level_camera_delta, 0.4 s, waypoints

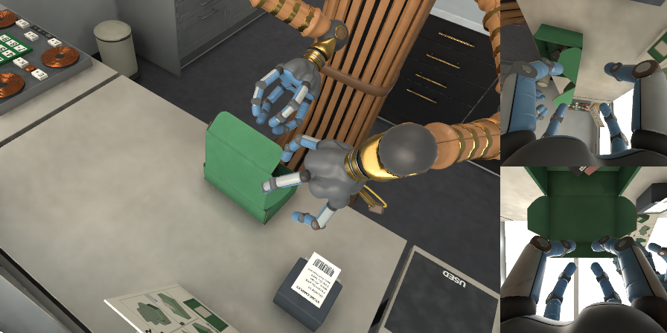R 105 607 647, -56 47 -68, 34 -62 -71, 50, tips 0 -35 179, 35 0 179, 0 35 179, -35 0 179. L 153 607 441, -43 84 33, 20 45 -87, 110, tips 0 65 179, 64 0 179, 0 -65 178, -65 0 179. Base. Camera 871, 7 78 63, 100 -10 0

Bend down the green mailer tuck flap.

R500500502500500500501t500500500i500500500m500500500r500500500 L500500500500500500500t500500500i500500500m500500500r499500500 B500500500
